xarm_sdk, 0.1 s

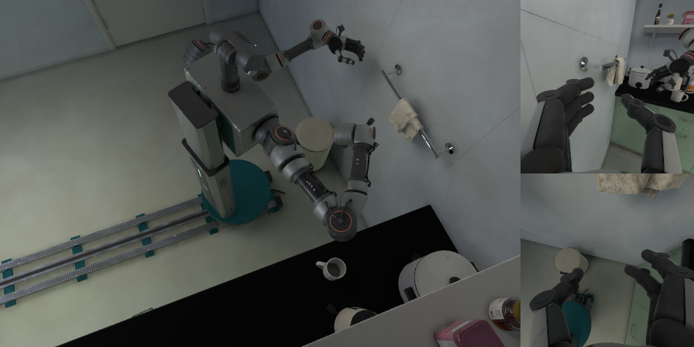R 404 -408 1038, 62 -4 -78, -2 -100 4, 62, tips 0 -45 145, 23 57 147, 0 34 147, -23 57 147. L 635 -120 1102, 3 -100 6, -100 -3 0, 40, tips 0 30 145, 23 -28 147, 0 -28 146, -23 -28 146. Base. Camera -379 -698 2329, 25 31 -92, 78 -63 1
right.set_servo_cartesian([404.2, -408.4, 1038.3, 177.1, -38.2, 0.8])
right.set_gripper_position(415)
right.move_thumb(0.0, -45.5, 145.2)
right.move_index(23.0, 57.3, 146.8)
right.move_middle(0.0, 33.8, 146.6)
right.move_ring(-23.0, 57.1, 146.9)
left.set_servo_cartesian([634.7, -120.5, 1101.8, 1.2, -86.4, 90.5])
left.set_gripper_position(268)
left.move_thumb(0.0, 29.7, 144.8)
left.move_index(23.0, -27.9, 146.7)
left.move_middle(0.0, -27.8, 146.3)
left.move_ring(-23.0, -27.6, 146.4)
base.move(0.0, 0.0, 0.0)

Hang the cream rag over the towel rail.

finish()
